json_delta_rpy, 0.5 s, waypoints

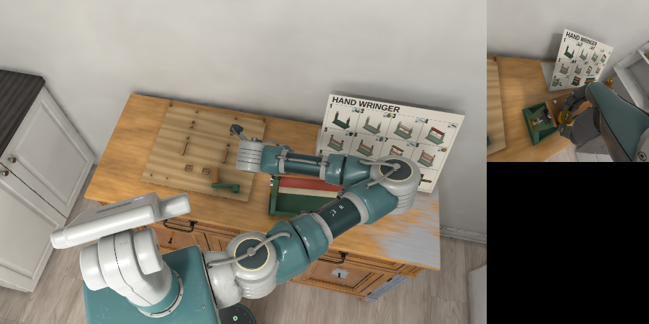R 374 -348 259, 2 1 -100, 26 -96 -1, 22, tips 13 28 124, 24 64 125, 5 65 125, -10 43 56, -22 42 51. Base. Camera -107 -113 1256, 47 -13 -88, -30 -95 -2

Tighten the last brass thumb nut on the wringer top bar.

{"arm": {"rotation": {"roll": -0.7, "pitch": 1.1, "yaw": -30.8}, "grip": 0.08, "thumb": {"thumb_x": 4.7, "thumb_y": 17.1, "thumb_z": -5.0}, "index": {"index_x": -1.2, "index_y": -7.7, "index_z": -2.0}, "middle": {"middle_x": 0.0, "middle_y": -7.8, "middle_z": -3.2}, "ring": {"ring_x": -0.1, "ring_y": 0.5, "ring_z": -0.6}, "little": {"little_x": 0.5, "little_y": -0.4, "little_z": 0.4}}, "base": {"forward": -0.1, "left": 0.0, "turn_left": 0.0}}
